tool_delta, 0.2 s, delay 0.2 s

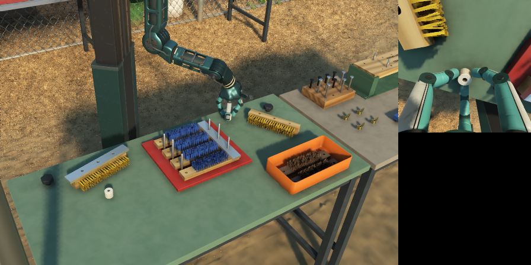R 163 1020 1462, 0 100 -1, -92 -1 -39, 29, tips 0 -22 153, 20 12 152, -21 12 152. Base. Camera 1044, 2 61 79, 100 -4 0

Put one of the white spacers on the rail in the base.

R500500503500500500496t500500500i500500500m500500500 B500500500
